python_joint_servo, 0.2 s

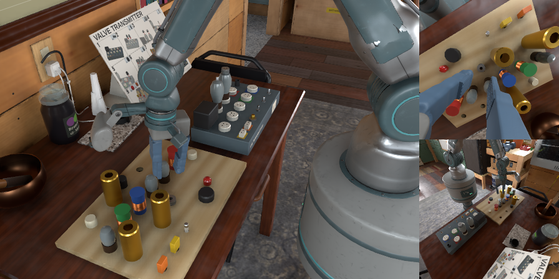R joints -29 31 119 6 25 56, 450 244 127, 5 8 -100, 53 84 9, 33. Torso joints 184. Camera -32 693 696, 48 -64 -59, -80 -60 0
arm.servo_j([-0.505, 0.541, 2.084, 0.098, 0.436, 0.984])
arm.gripper.move(0.033)
torso.move(0.184)

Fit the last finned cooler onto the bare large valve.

arm.servo_j([-0.505, 0.559, 2.084, 0.098, 0.427, 0.975])
